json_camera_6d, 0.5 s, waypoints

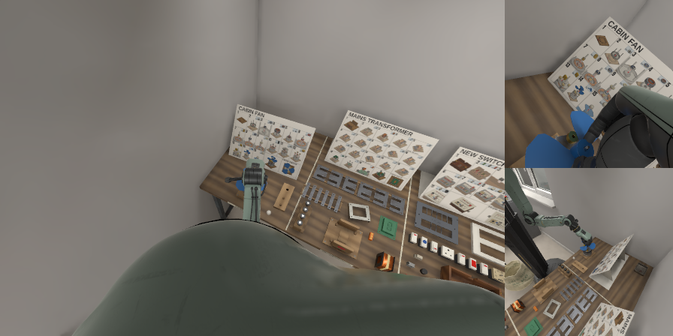R -4 48 985, -1 52 85, 11 -85 52, 10, tips 20 36 149, 21 76 150, 8 54 76, -14 51 67. Base. Head -17 57. Camera 1001, 0 -54 -84
{"arm": {"position": [-0.004, 0.048, 0.985], "rotation": [-0.993, -0.104, 0.049, 0.115, -0.848, 0.517], "gripper": 0.010, "thumb": [0.020, 0.036, 0.149], "index": [0.021, 0.076, 0.150], "middle": [0.008, 0.054, 0.076], "ring": [-0.014, 0.051, 0.067]}, "base": [0.000, 0.000, 0.000], "head": [-0.302, 1.001]}

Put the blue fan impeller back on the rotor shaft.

{"arm": {"position": [-0.004, 0.048, 0.985], "rotation": [-0.993, -0.104, 0.049, 0.115, -0.848, 0.517], "gripper": 0.026, "thumb": [0.020, 0.023, 0.148], "index": [0.019, 0.087, 0.149], "middle": [0.008, 0.053, 0.081], "ring": [-0.014, 0.049, 0.074]}, "base": [0.000, 0.000, 0.000], "head": [-0.303, 1.000]}
